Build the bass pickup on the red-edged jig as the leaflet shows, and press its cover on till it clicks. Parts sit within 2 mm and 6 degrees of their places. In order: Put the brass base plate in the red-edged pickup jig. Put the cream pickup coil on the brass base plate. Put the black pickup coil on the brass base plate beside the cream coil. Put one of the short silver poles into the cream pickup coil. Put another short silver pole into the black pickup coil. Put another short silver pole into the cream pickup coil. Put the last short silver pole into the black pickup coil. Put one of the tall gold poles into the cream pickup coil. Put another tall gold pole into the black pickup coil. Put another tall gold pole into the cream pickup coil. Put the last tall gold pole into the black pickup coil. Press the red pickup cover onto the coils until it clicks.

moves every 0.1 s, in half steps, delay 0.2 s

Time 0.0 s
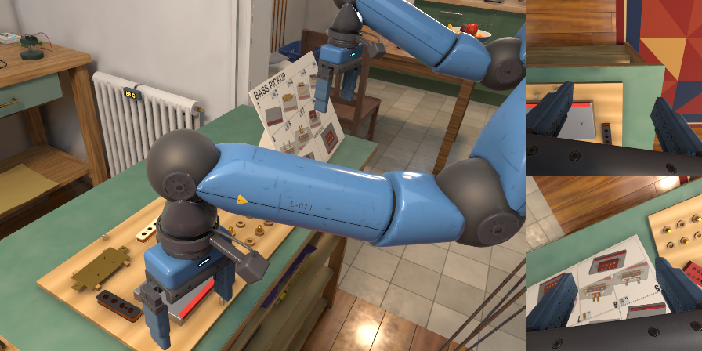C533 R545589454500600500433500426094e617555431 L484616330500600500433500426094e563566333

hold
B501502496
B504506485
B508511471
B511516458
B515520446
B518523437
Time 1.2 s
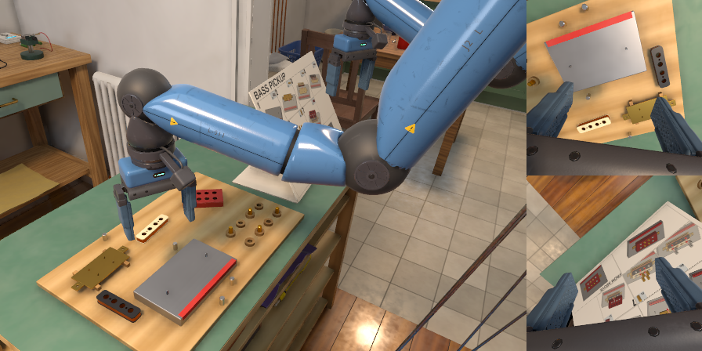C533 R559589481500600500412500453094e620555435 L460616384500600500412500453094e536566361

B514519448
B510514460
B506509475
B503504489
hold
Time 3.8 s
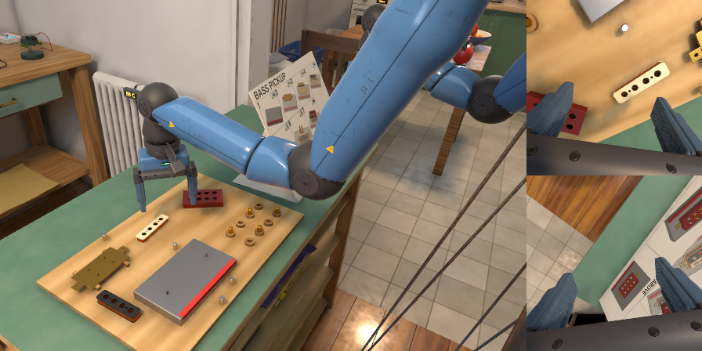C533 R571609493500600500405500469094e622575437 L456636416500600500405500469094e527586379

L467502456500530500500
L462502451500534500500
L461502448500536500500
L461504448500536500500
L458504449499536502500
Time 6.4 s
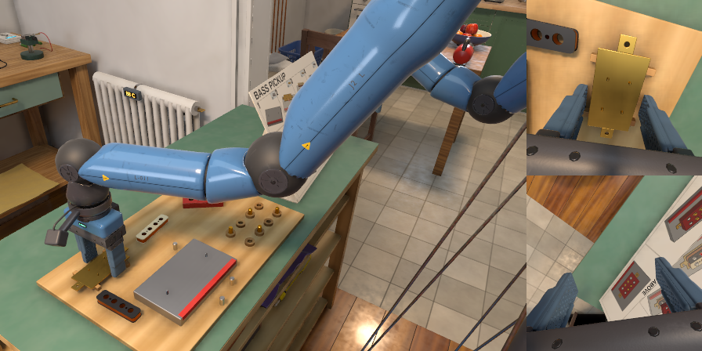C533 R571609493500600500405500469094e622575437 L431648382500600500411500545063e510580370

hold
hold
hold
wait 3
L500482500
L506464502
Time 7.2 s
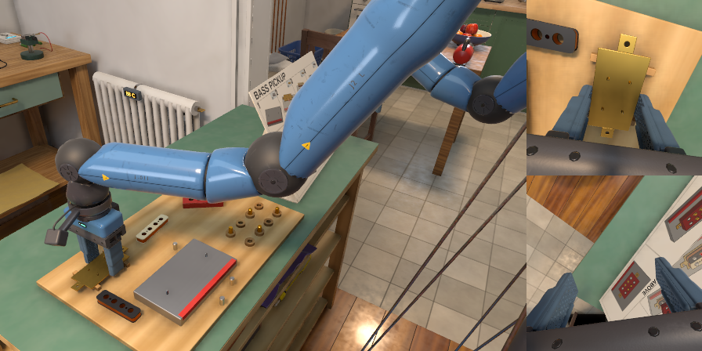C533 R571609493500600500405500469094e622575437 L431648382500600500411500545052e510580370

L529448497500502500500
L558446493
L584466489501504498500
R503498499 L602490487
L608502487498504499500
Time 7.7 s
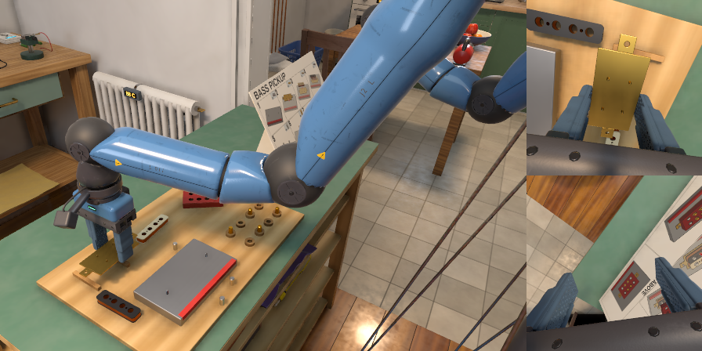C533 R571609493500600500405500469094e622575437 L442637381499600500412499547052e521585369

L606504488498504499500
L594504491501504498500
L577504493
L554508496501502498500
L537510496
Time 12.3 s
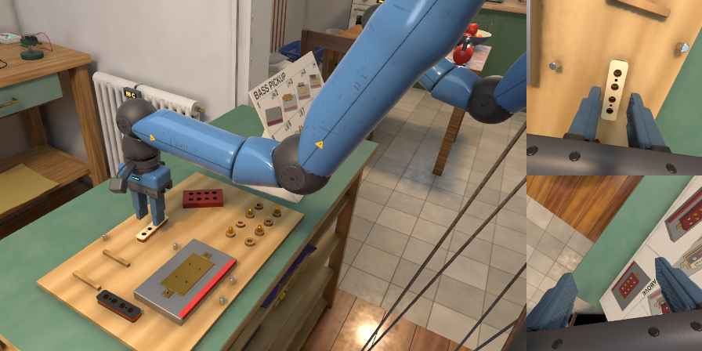C533 R571609493500600500405500469094e622575437 L447642411500600500410501543033e520584379

hold
L502510501
L502520501
L503522499
L501518498
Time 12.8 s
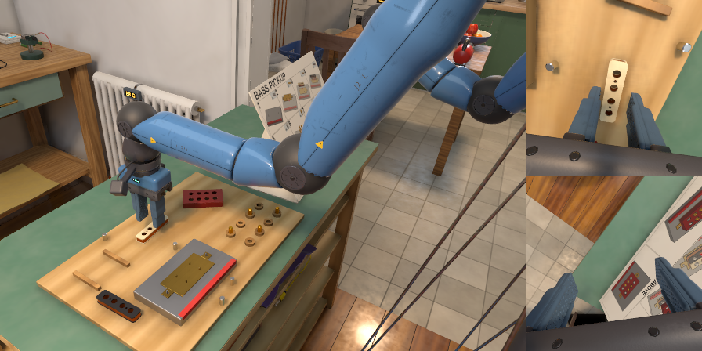C533 R571609493500600500405500469094e622575437 L447644411500600500410500543033e521584379

L501510498
L500502500
hold
L500500500500500500477
hold
hold
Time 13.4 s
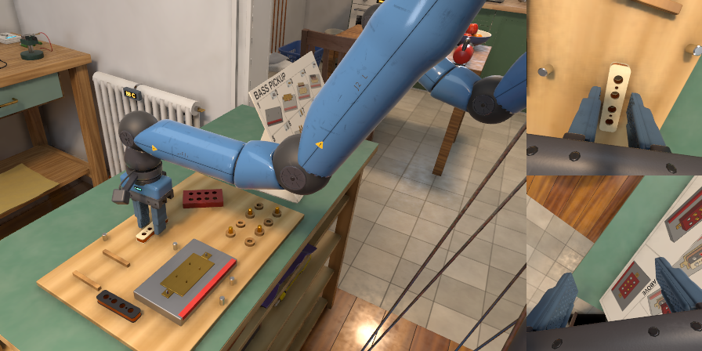C533 R571609493500600500405500469094e622575437 L447648411500600500410500543033e521584379

hold
hold
hold
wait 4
L500482500
L501462496
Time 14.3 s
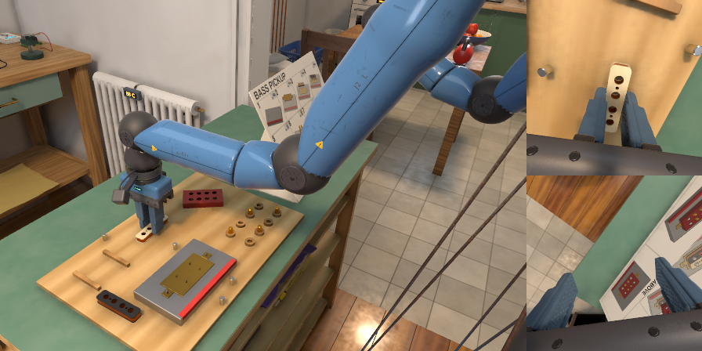C533 R571609493500600500405500469094e622575437 L447648411500600500410500543022e521584379

L512446483500502500500
L526440467500504500500
L541458442500506500500
L552482423498506499500
L556500414499506497500
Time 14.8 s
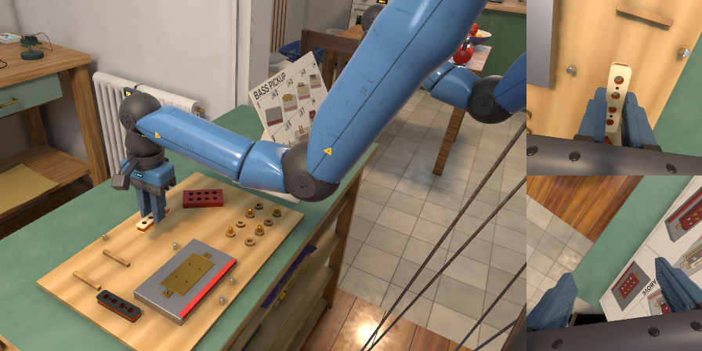C533 R571609493500600500405500469094e622575437 L453635403499600500411499546022e527587375

L556506414501506498500
L551506422500506500500
L541504436
L532504452498502499500
L524508468498502499500
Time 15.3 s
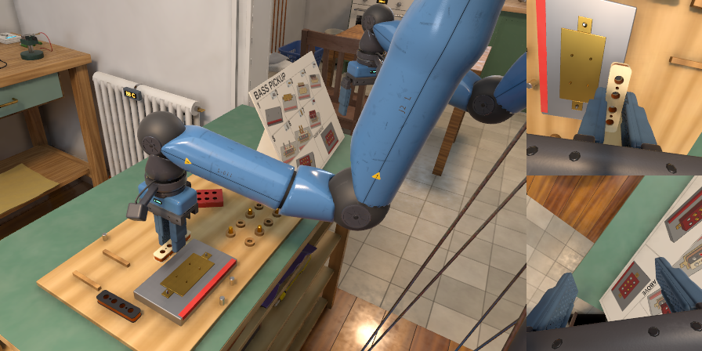C533 R571609493500600500405500469094e622575437 L466636382500600501413499550022e544591366

L515510482
L507510492
L503506497
hold
hold
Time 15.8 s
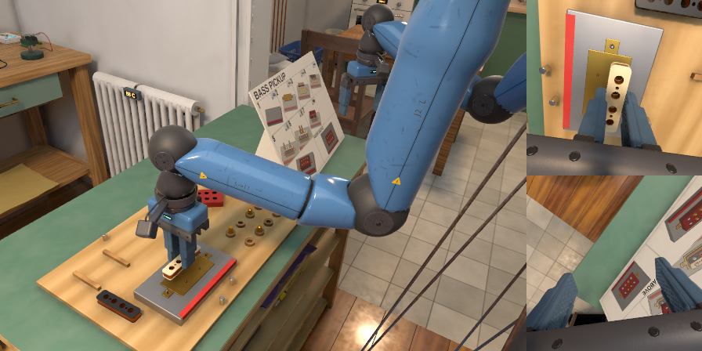C533 R571609493500600500405500469094e622575437 L470638377500600500414500551022e548592365

L500500500
hold
L501504498
L501508498
L500510500
L500510500
L502512501
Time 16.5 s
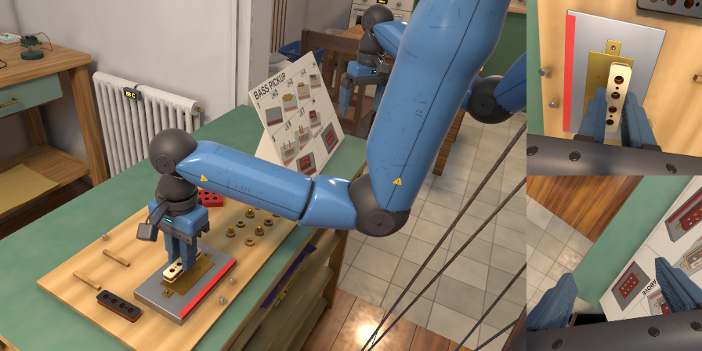C533 R571609493500600500405500469094e622575437 L470639377500600500414500551022e548592365

L502512501
L500508500
L500504500
L500500500
hold
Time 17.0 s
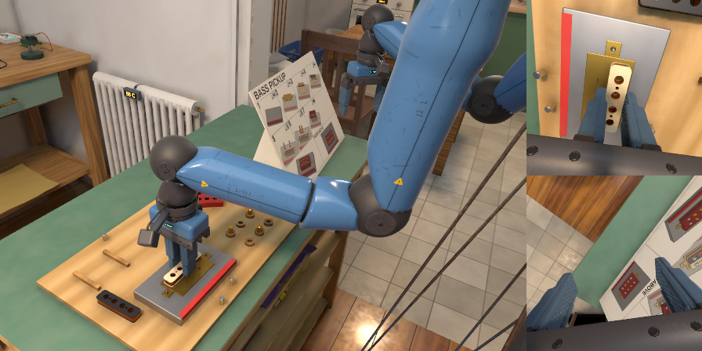C533 R571609493500600500405500469094e622575437 L470642377500600500414500551022e549592365

hold
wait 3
L500500500500500500514
L500500500500500500508
hold
hold
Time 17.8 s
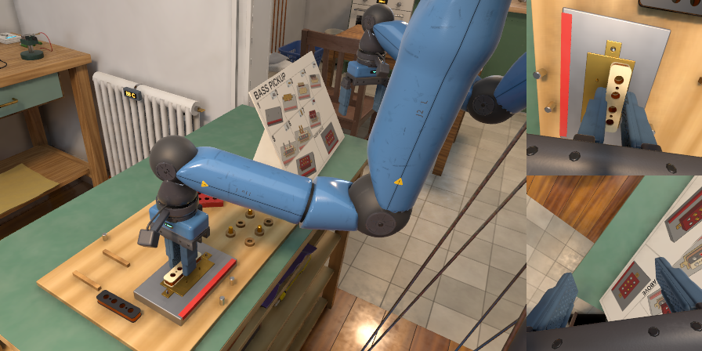C533 R571609493500600500405500469094e622575437 L470642377500600500414500551022e549592365

hold
L500500500
L500494500
L502482501
L491474490
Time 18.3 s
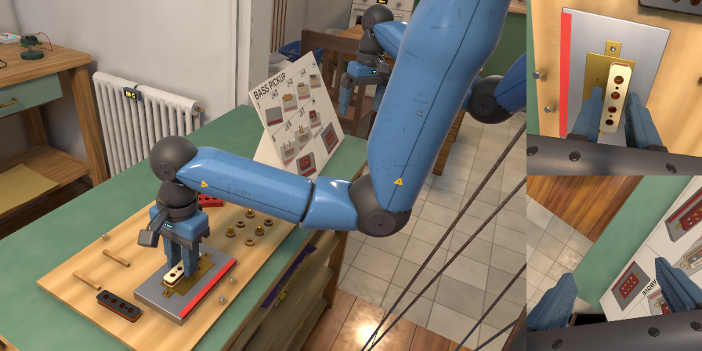C533 R571609493500600500405500469094e622575437 L470642377500600500414500551030e549592365

L466474471500498500500
L443480457500496500540
L433490449500496500540
L430500446500496500540
L432504446500496500540
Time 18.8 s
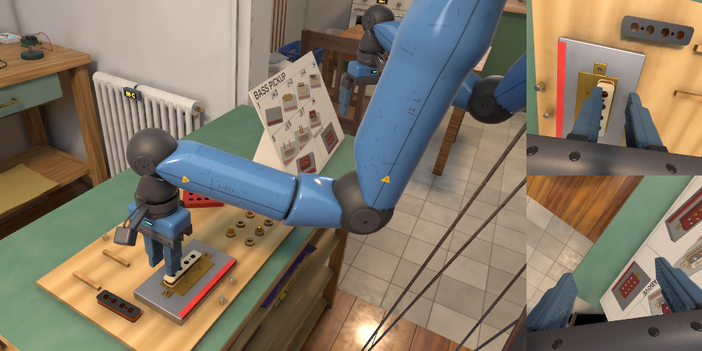C533 R571609493500600500405500469094e622575437 L460637369500600500413500549030e539590365

L442508454498498499540
L456518463497498501540
L473526476499498502535
L487524489
L497516497
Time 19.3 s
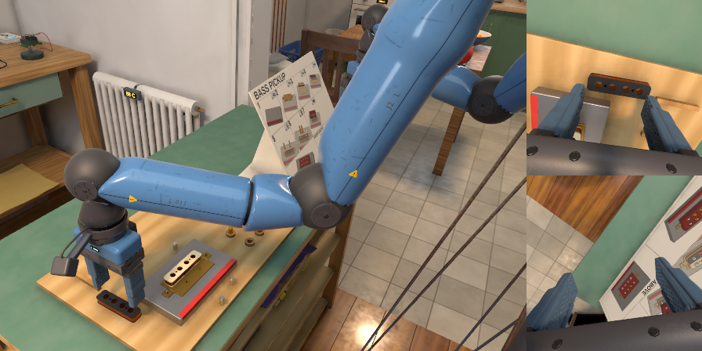C533 R571609493500600500405500469094e622575437 L446640358500600500412500547076e526587362

hold
L500500500
hold
hold
L499510502
L499522504
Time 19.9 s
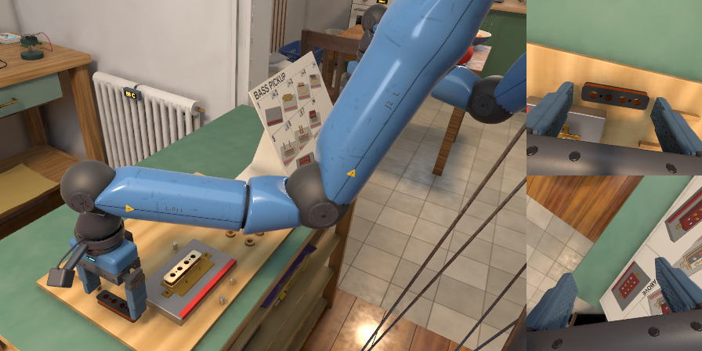C533 R571609493500600500405500469094e622575437 L445643357500600500412500547094e525587362

L497522501
L498516499
L500510500
hold
hold
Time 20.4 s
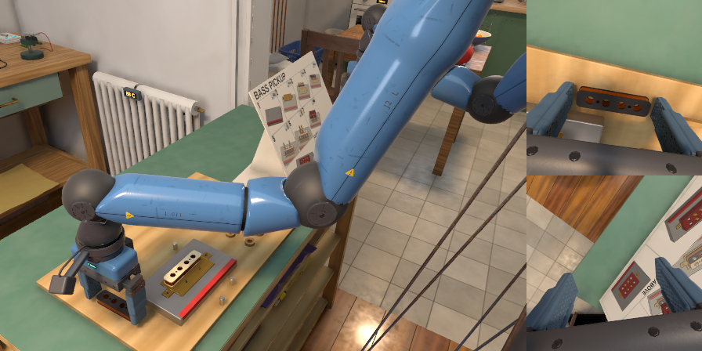C533 R571609493500600500405500469094e622575437 L445648358500600500412500547094e524587362

L501500498500502500483
hold
hold
hold
hold
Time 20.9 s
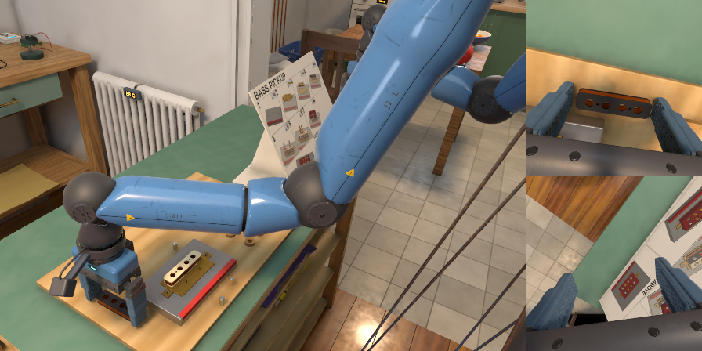C533 R571609493500600500405500469094e622575437 L445648358500600500412500547094e524587362

hold
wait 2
L499482502
L499466502500496500500
L501460503500486500500
L506462502500474500500
